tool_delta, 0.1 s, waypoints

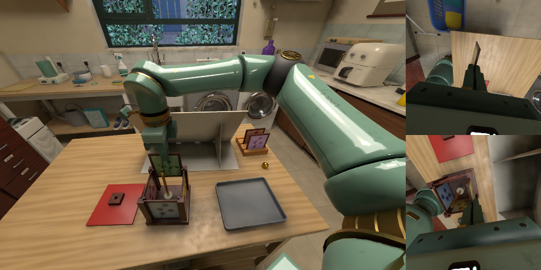R -112 308 295, 0 100 -1, -2 1 100, 3. L -582 233 142, 0 100 0, -1 -1 100, 3. Base. Head -31 38. Camera 501, 0 62 79, 100 0 0

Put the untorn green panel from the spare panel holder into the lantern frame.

R501501530500500500497 L500500500500501500497 B500500501 E503501
